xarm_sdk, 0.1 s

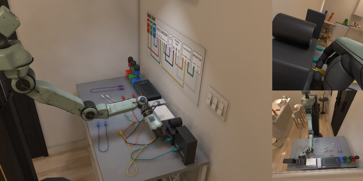R 823 36 827, 41 -22 -89, 15 -94 31, 0, tips 23 42 128, 26 68 130, 8 54 76, -14 52 67. Base. Camera 612 -1148 1894, 3 85 -52, 100 -4 -1
arm.set_servo_cartesian([822.8, 36.1, 826.6, 160.9, -20.5, 16.2])
arm.set_gripper_position(0)
arm.move_thumb(23.2, 42.0, 127.6)
arm.move_index(25.6, 67.9, 130.4)
arm.move_middle(8.2, 54.3, 75.5)
arm.move_ring(-13.7, 51.6, 67.4)
base.move(0.0, 0.0, 0.0)

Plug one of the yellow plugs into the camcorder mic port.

arm.set_servo_cartesian([828.9, 39.0, 827.5, 161.0, -20.5, 16.4])
arm.set_gripper_position(1)
arm.move_thumb(26.8, 56.1, 120.6)
arm.move_index(26.9, 54.4, 122.6)
arm.move_middle(8.2, 53.8, 75.9)
arm.move_ring(-13.6, 51.7, 67.4)
